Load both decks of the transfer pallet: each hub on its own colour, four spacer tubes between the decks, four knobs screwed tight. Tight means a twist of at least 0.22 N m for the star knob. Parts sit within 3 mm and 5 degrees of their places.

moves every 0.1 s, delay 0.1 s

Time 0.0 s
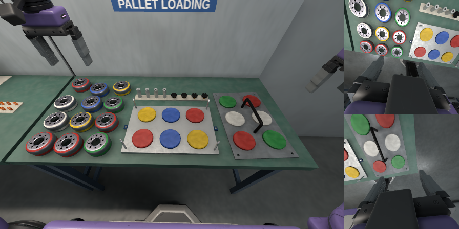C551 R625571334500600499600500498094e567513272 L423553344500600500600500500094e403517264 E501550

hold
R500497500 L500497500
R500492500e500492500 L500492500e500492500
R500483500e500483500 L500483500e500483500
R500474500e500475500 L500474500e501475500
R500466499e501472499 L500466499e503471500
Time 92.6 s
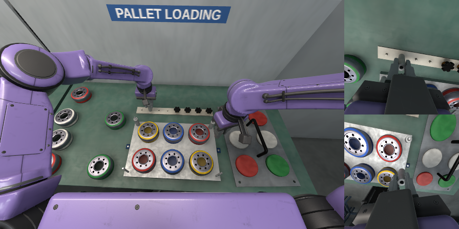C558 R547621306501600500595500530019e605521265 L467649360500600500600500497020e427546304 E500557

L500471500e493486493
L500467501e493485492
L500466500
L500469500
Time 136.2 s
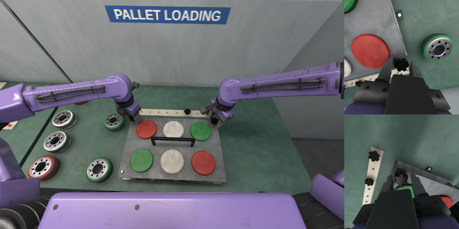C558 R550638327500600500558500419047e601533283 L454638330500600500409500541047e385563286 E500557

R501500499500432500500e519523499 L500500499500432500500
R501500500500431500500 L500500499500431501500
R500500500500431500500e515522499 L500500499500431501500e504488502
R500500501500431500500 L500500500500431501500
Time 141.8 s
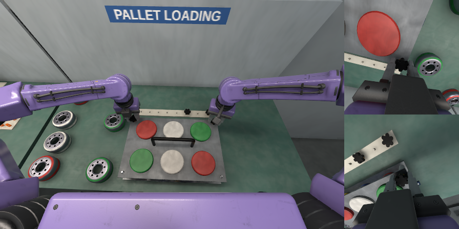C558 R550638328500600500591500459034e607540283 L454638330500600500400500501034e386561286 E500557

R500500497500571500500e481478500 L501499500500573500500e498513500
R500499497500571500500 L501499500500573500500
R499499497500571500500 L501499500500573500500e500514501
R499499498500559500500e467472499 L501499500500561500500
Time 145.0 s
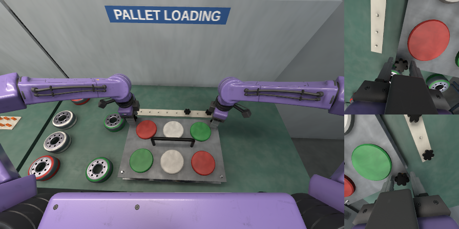C558 R548638328500600500526500597047e613551283 L454638332500600500512500401047e389552287 E500557

R500500499500431500500e506515499 L500500500499431500500e509484501
R500500500500431500500 L500500500500431500500
R500500500500431500500 L500500501500431500500e511483501
R500500500500431500500 L499500500500431500500
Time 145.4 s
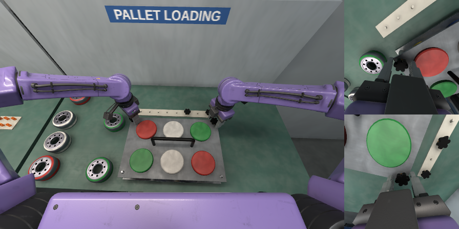C558 R548638327500600500451500587047e615555283 L453638332500600500578500438047e392546287 E500557

R501499500500431500500e505513499 L499500500500431500500e513482500
R500499500500432500500 L499500499500432500500
R500499500500432500500 L500500499500432500500e516480500
R500500501500433500500 L500500499500433500500
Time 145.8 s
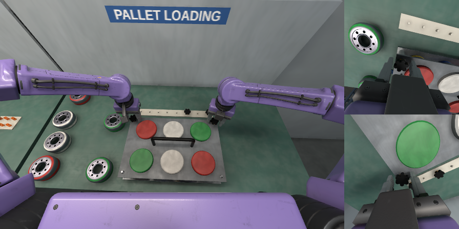C558 R548638326500600500404500528047e616559282 L452639331500600500600500510047e397540287 E500557

R501500500500441500500e503511499 L500500499500441500500e517482500
R500501500500452500500 L500500500500452500500
R500501499500470500500 L500500500500470500500
R499501499500484500500 L500500500500484500500
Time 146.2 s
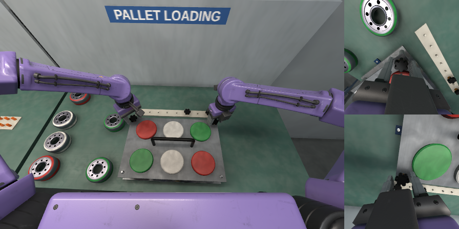C558 R549638326500600500406500465047e617562282 L452639331500600500574500567047e402534287 E500557

R500500500 L500500500
R500500500500499500474 L500500500500499500474
hold
hold
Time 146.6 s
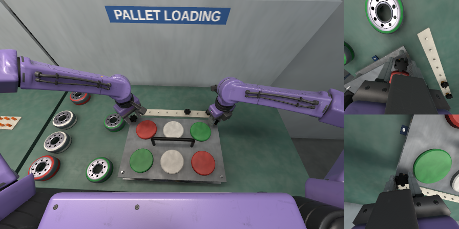C558 R549638326500600500410500457034e617563282 L452639331500600500568500574034e404532287 E500557

R500500500
R500500500500504500500 L500500500500504500500
R500500500500522500500 L500500500500522500500e491509500
R500500500501544500500 L500500500500544500500
R500500500501562500500 L500499500500561500500e480522500
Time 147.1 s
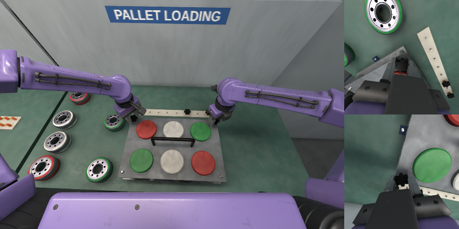C558 R549638326500600500407500463034e617563282 L452639331500600500572500569034e403533287 E500557

R500500500501570500500 L500499501500569500500
R501500500501572500500e498490500 L501499501500571500500e481524500
R501500500501573500500 L501499501500572500500
R501500500501573500500 L501499501500572500500e484523500
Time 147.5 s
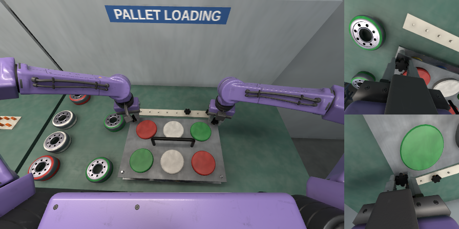C558 R548638326500600500406500533034e616559282 L452638331500600500600500505034e397539287 E500557

R501500500501573500500e496488501 L501499501500572500500
R501500500500573500500 L501499501500572500500
R501500500500573500500e496488501 L501499501500572500500e490519500
R501500500500573500500 L502499501500572500500
